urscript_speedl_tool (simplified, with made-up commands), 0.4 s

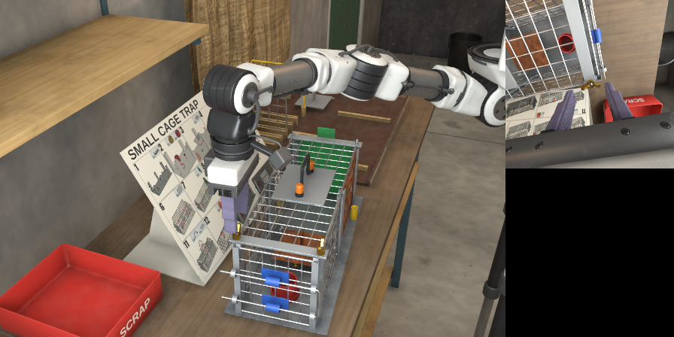R -39 529 741, 0 100 0, -30 0 -95, 46. Base. Camera 732, -1 51 86, 100 2 0

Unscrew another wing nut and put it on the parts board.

speedl(in_tool([-0.001, 0.004, 0.011, 0.00, 0.00, 0.00]), a=5)
rq_move(149)
set_base([0.000, 0.000, 0.000])
